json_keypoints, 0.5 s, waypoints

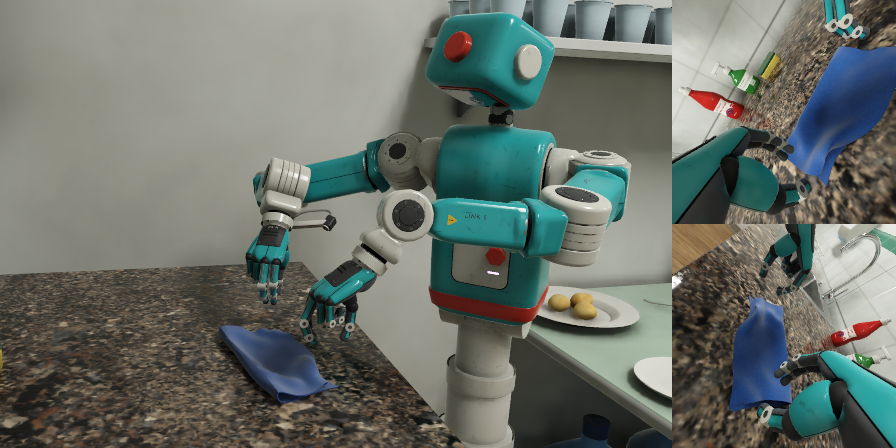R 344 -214 61, 0 0 -100, 96 27 0, 25, tips 10 13 82, 15 48 82, 4 49 82, -7 27 44, -14 26 39. L 434 -79 63, 1 1 -100, -72 70 0, 25, tips 10 -14 82, 16 -48 83, 5 -49 82, -6 -26 44, -14 -26 39. Camera 1068 246 360, -87 -44 -23, -46 89 5
{"right": {"points": [344.0, -213.8, 180.6, 322.4, -219.9, 60.5, 366.0, -207.6, 60.6], "thumb": [9.6, 13.3, 81.7], "index": [15.3, 48.2, 82.4], "middle": [3.9, 48.7, 82.2], "ring": [-6.7, 26.5, 43.6], "little": [-14.2, 25.8, 39.3]}, "left": {"points": [432.6, -80.0, 182.5, 417.3, -63.7, 62.5, 449.7, -95.1, 62.6], "thumb": [9.9, -13.6, 82.0], "index": [15.8, -48.3, 82.5], "middle": [4.6, -49.1, 82.4], "ring": [-6.4, -26.5, 43.7], "little": [-14.1, -26.1, 39.0]}}

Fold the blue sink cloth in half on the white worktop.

{"right": {"points": [319.6, -208.3, 212.3, 298.0, -214.5, 92.3, 341.7, -202.1, 92.3], "thumb": [9.7, 13.1, 81.7], "index": [15.2, 48.3, 82.4], "middle": [3.8, 48.6, 82.2], "ring": [-6.9, 26.5, 44.1], "little": [-13.6, 25.6, 39.2]}, "left": {"points": [411.6, -68.0, 213.1, 396.2, -51.5, 93.1, 428.9, -83.2, 93.2], "thumb": [9.9, -13.7, 82.0], "index": [15.9, -49.3, 82.5], "middle": [4.5, -49.6, 83.0], "ring": [-6.4, -26.7, 43.7], "little": [-13.5, -26.2, 39.0]}}
